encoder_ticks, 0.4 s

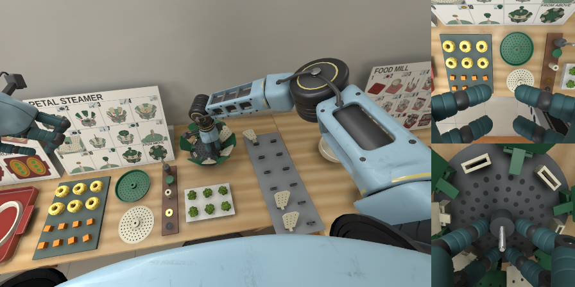R joints 89 7 -122 74 -86 65 -120, 492 -52 46, 2 -14 -99, 99 12 1, 26, tips 18 -22 131, 19 20 131, -19 10 131, -19 -10 131. L joints 101 82 -81 124 -77 106 -46, 368 323 322, 0 0 -100, 0 -100 0, 20, tips 19 18 109, 19 -18 109, -19 -18 109, -19 18 109. Torso joints 770. Base. Head -9 57. Camera 123 -9 636, 53 -8 -84, -15 -99 0
3063,2131,657,2885,1070,2792,680,26,18,-22,131,19,20,131,-19,10,131,-19,-10,131,3198,2976,1128,3454,1168,3250,1523,20,19,18,109,19,-18,109,-19,-18,109,-19,18,109,770,0,0,2048,1949,2699

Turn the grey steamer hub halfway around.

3063,2131,657,2885,1070,2792,680,8,18,-19,130,19,15,130,-19,1,129,-19,-3,130,3198,2977,1128,3454,1169,3250,1523,20,19,18,109,19,-18,109,-19,-18,109,-19,18,110,770,0,0,2048,1950,2699
